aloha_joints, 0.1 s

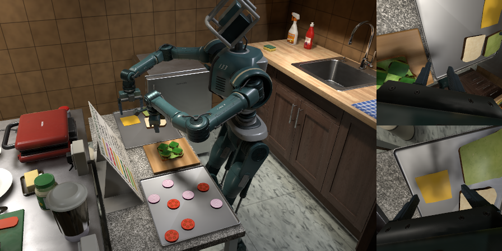R joints 83 43 -94 81 -94 81 121, 531 -253 63, 0 0 -100, -99 -15 0, 104. L joints 76 29 -82 99 -87 76 -131, 426 16 103, -12 -36 -92, -27 -88 38, 40. Torso joints 455. Base. Camera 601 1332 915, -21 -83 -52, -97 24 0
[1.325, 0.509, -1.431, 1.722, -1.521, 1.320, -2.279, 0.36, 1.452, 0.743, -1.639, 1.421, -1.636, 1.414, 2.109, 0.95, 0.455, 0.000, 0.000, 0.000]

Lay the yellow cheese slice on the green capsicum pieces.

[1.272, 0.429, -1.397, 1.611, -1.528, 1.208, -2.231, 0.36, 1.452, 0.744, -1.639, 1.420, -1.636, 1.414, 2.108, 0.95, 0.455, 0.000, 0.000, 0.000]
